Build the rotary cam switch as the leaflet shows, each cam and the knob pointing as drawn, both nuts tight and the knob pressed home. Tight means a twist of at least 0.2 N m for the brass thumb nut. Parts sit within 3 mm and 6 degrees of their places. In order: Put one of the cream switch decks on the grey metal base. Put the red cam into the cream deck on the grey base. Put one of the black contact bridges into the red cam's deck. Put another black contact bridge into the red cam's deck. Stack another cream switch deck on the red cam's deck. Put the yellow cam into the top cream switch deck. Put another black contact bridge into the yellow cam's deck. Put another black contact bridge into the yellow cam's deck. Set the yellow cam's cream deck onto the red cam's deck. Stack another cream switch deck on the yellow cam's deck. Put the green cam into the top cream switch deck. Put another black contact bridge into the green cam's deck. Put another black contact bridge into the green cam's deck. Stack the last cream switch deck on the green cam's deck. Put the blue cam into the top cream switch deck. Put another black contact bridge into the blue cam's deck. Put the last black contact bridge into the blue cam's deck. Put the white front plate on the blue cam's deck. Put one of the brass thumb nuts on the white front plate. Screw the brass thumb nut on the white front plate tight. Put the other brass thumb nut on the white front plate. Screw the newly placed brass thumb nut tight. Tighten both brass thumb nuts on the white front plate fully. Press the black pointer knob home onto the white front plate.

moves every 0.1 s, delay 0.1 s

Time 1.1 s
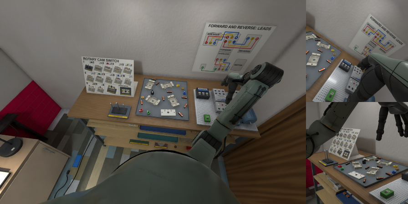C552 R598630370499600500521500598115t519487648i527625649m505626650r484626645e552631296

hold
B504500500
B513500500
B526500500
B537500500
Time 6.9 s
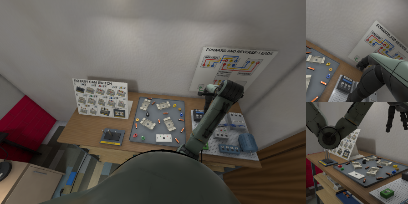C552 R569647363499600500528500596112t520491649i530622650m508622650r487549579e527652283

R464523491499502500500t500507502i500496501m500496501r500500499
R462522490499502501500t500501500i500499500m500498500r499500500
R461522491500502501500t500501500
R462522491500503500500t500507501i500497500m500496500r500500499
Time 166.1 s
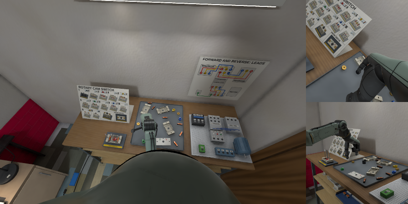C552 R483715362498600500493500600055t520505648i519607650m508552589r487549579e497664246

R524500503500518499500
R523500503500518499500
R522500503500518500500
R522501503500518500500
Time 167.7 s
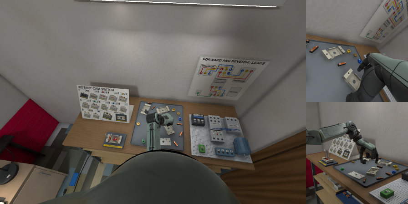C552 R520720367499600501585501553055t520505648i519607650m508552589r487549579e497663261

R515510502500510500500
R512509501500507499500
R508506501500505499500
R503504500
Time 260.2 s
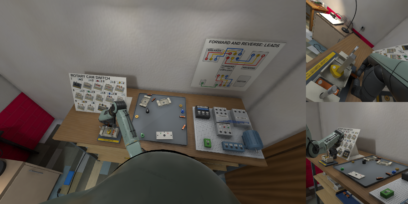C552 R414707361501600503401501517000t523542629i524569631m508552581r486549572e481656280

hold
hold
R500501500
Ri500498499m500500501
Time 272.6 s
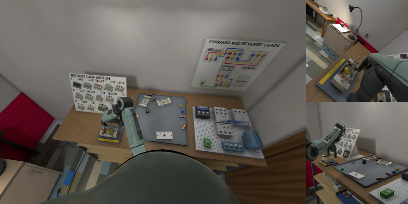C552 R426692350500600499400500505055t519505648i519606649m508552590r487548579e486658276

R499500497
R500500498
hold
R500500499
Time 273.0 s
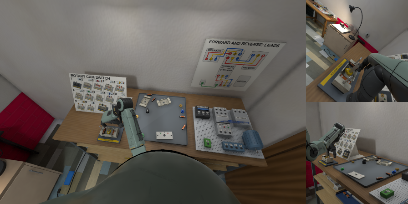C552 R426692349500600499400500505055t519505648i519606649m508552590r487548579e486659275

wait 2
Ri501501501
hold
R500499500499500499500
R500498500497500499500
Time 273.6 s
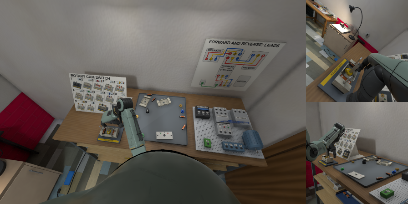C552 R426692349500600499400500505055t519505648i519606650m508552590r487548579e486659275

R500496500495502500500
R501495500491504501500
R501495498488504501500
R501497496487505501500
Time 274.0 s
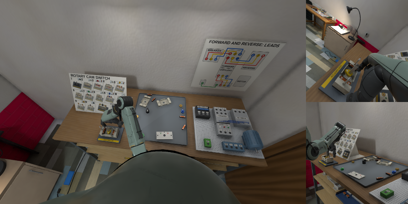C552 R426690348500599488400501509055t519505648i520607650m508552590r487548579e485657280

R500499495487506502500
R500500493487506502500
R500501492488506502500
R500501493491505502500
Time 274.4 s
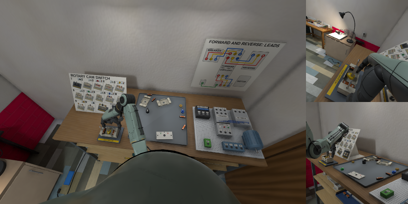C552 R426690345496596471401501516055t519505648i520607650m508552590r487548579e485656281

R500501494494503501500
hold
hold
hold
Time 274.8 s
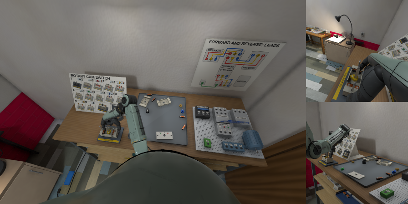C552 R426690342492592462402501521055t519505648i520607650m508552590r487548579e486657281

R500501500
R500503499
R500504499500501500500
R500503500
R501504500i499499499
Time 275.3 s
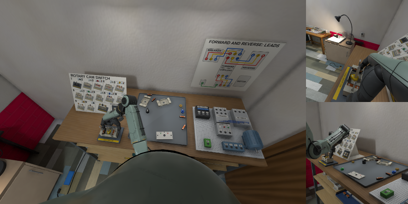C552 R425691342492592462402500522056t519505648i520608650m508552590r487548579e486657281

R501504500
R501504500i499497500
R501504500
Ri498496500
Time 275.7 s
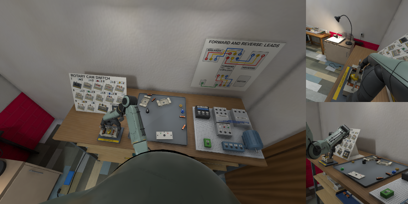C552 R425691342491592462402500522056t519505648i520609649m508552590r487548579e486657281

Ri498496500
Ri498495500
hold
Ri499494501
Ri499494501
R501503501
R501503502i499494501
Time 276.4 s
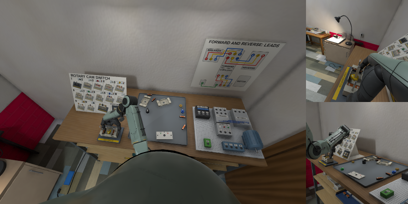C552 R425691343491592463402499522056t519505648i519608650m508552590r487548579e486657281

R502503504i499494500
R502503504i499494500
R502503503
Ri498494500
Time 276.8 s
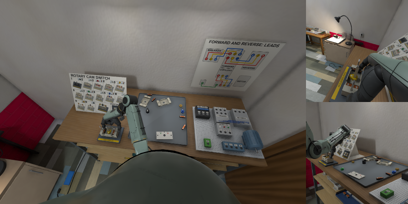C552 R426691344491592462402499521056t519505648i520607650m508552590r487548579e486657282

R501503500
R501503499
R502503497i498494500
R502503497i499493500
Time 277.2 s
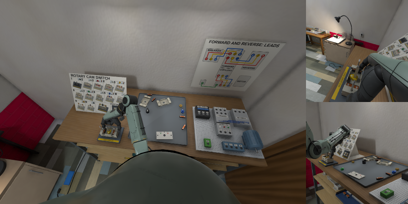C552 R426691343491592463402499521056t519505648i519607650m508552590r487548579e486657282

hold
R501504498
hold
hold
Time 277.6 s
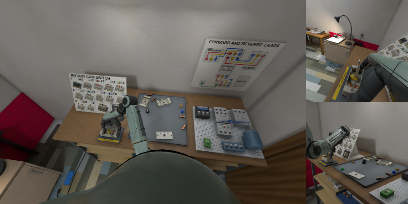C552 R426691343491592463402499522056t519505648i518608649m508552590r487548579e487657281

R501501499i501492501
R501499499i501491501
R503498498
R505499498
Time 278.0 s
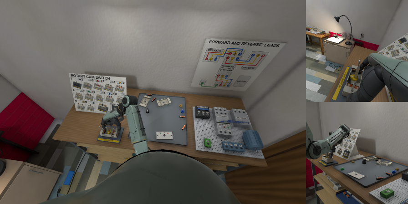C552 R426690343491592463402500522054t519505648i519604650m508552590r487548579e487657281

R506502498i501496500
R505504498i501500500
R502504499i501503500
R501504500i500504500
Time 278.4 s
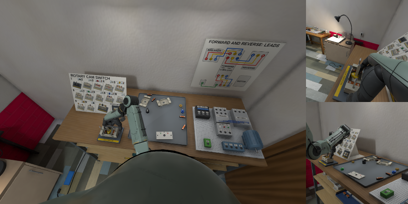C552 R428691342492592462402500522052t519505648i520599650m508552590r487548579e487657280

R500503500i500505500
R498503500500500500500i499507500
R497503500i499508500
R496503500i499510499
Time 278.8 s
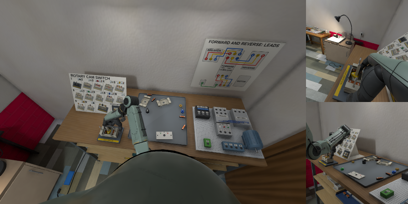C552 R427691342491592463402500522051t519505648i520599650m508552590r487548579e487657280

R496503500i499512499
R496503500i499514499
Ri499516499
Ri499518499
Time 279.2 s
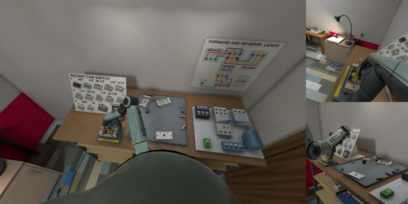C552 R427691342491592463402500522051t519505648i520598650m508552590r487548579e486657280

Ri499520498
Ri499522498
Ri499523498
Ri498523497
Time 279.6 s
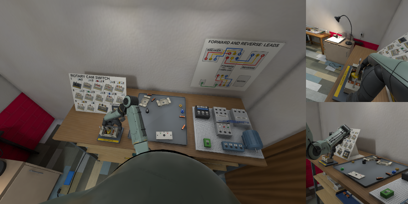C552 R427691342491592463402499522052t519505648i520600650m508552590r487548579e486657280

Ri498519497
Ri499500500
Ri499499500
Ri499497500
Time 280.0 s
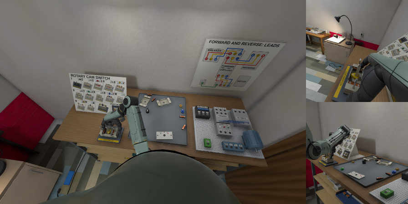C552 R427692342491592463402499522060t519505648i519617649m508552590r487548579e487657280

R498500500i500495500
R499498500i500494501
R500496500i500493501
R501495500i500493501
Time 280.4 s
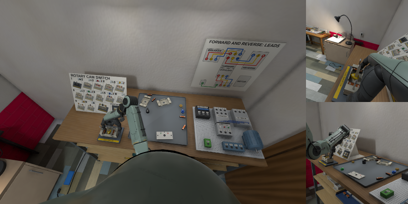C552 R427691342491592462402500522058t519505648i519612649m508552590r487548579e487657280

R500495500
R500496500i500498500
R500497500
hold
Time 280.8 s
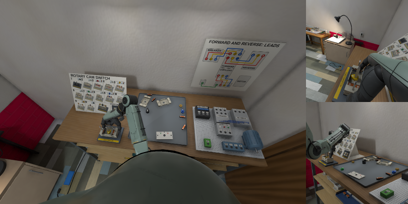C552 R427689342492592462402500522055t519505648i519606650m508552590r487548579e487657280

hold
hold
R498501501
R496501502
R495502502500499500500
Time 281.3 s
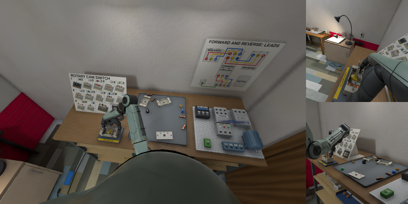C552 R426689342492592462402500522055t519505648i519606650m508552590r487548579e486657281

R495502502
R497502501
R499502501
hold
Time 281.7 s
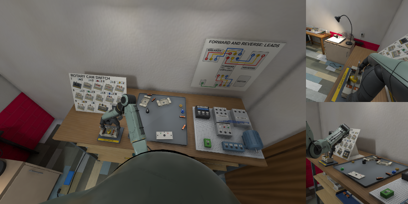C552 R424690343492592462402500521055t519505648i519606650m508552590r487548579e486656282

hold
R500500500
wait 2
R500501500
R500502500
R500503500
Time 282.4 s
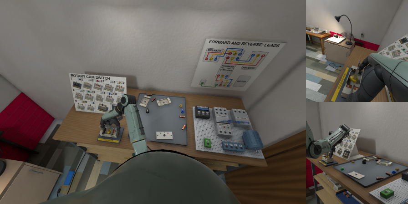C552 R424691343492592462402500521055t519505648i519606650m508552590r487548579e486656282

hold
R501501499
R502501499
R502500500
